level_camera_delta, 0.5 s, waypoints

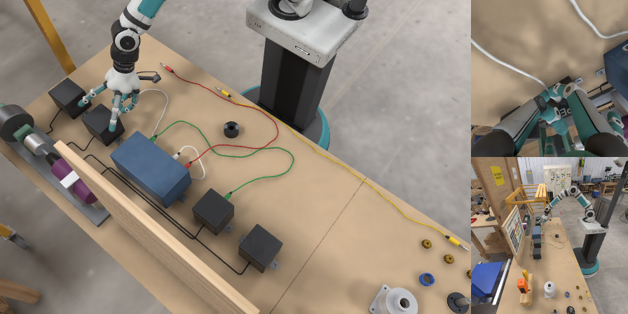R -349 959 693, -24 93 -29, -59 -38 -72, 158, tips 0 28 100, 8 0 143, 69 96 129, -69 95 130, -7 -1 144. Base. Camera 1008, 1 88 48, 100 -1 0

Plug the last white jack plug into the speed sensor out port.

R500500501500500500500t500500498i505497499m499499501r500499500l495498499 B500500500
